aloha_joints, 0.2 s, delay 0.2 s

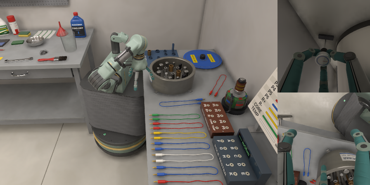R joints 166 50 -118 98 -112 162 66, 289 -318 986, 0 0 -100, 0 100 0, 142, tips 0 -82 147, 71 41 147, -71 41 147. L joints -4 50 -56 32 -114 49 -94, -17 636 121, -45 14 -88, 40 -85 -34, 15, tips 0 16 145, 15 -8 145, -12 -7 144. Torso joints 6. Base. Camera 576 -1293 1707, -23 75 -63, 96 27 -2
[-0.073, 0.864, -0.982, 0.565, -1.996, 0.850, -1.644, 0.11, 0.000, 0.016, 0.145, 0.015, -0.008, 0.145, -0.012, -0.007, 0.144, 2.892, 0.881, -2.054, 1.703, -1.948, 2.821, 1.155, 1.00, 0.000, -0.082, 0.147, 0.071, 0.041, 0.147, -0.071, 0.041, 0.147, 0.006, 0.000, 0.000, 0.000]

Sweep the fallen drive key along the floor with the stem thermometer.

[-0.041, 0.861, -0.996, 0.563, -2.011, 0.873, -1.639, 0.00, 0.000, -0.006, 0.132, -0.013, 0.010, 0.123, 0.013, 0.009, 0.125, 2.892, 0.881, -2.054, 1.703, -1.948, 2.821, 1.155, 1.00, 0.000, -0.082, 0.147, 0.071, 0.041, 0.147, -0.071, 0.041, 0.147, 0.006, 0.000, 0.000, 0.000]
